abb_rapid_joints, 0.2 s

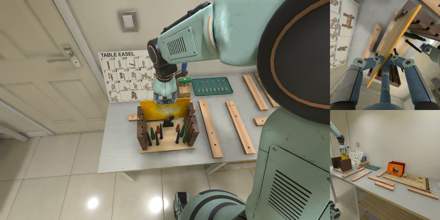R joints -31 17 106 -6 50 -152, 407 230 250, 5 -1 -100, -99 -11 -5, 0, tips 0 -10 144, 6 4 142, -5 5 143. Torso joints 302. Base. Camera 40 213 742, 54 3 -84, 5 -100 0
MoveAbsJ [-30.5,16.9,105.8,-6.2,50.2,-151.9], vmax, fine, tool0;
g_MoveTo 0.3;
Set_thumb [0.0,-10.2,144.3];
Set_index [5.7,4.5,142.5];
Set_middle [-5.2,4.7,142.7];
Set_torso [302.4];
Set_base [0.0,0.0,0.0];

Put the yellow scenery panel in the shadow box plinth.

MoveAbsJ [-30.4,17.4,106.2,-6.2,49.3,-151.9], vmax, fine, tool0;
g_MoveTo 0.0;
Set_thumb [0.0,2.6,137.2];
Set_index [-7.1,-4.4,133.3];
Set_middle [7.3,-3.8,133.8];
Set_base [0.1,-0.1,0.0];
